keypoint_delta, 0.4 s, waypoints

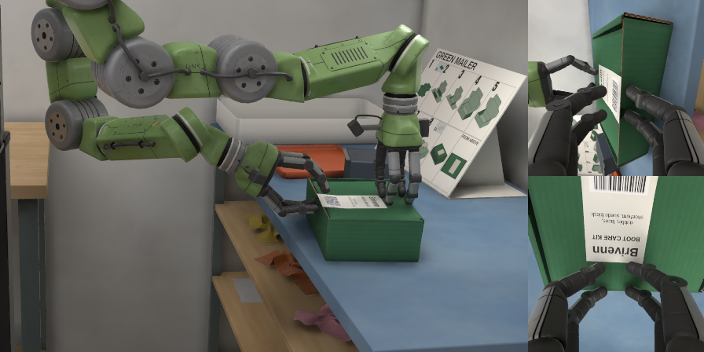R 257 441 1501, 5 100 2, -15 -1 99, 25, tips 18 -20 146, 18 21 146, -18 20 146, -18 -20 147. L 113 446 1486, 91 41 8, -40 91 -3, 24, tips 19 20 147, 18 -20 147, -18 -20 147, -18 20 147. Base. Camera 531, 1 27 96, 100 -5 0

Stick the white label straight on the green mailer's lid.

R492514499499501503501501494t499503500i500502502m500500500r500500500 L506501500499501500500501500t500499500i500500500m500500500r500499500 B500500500
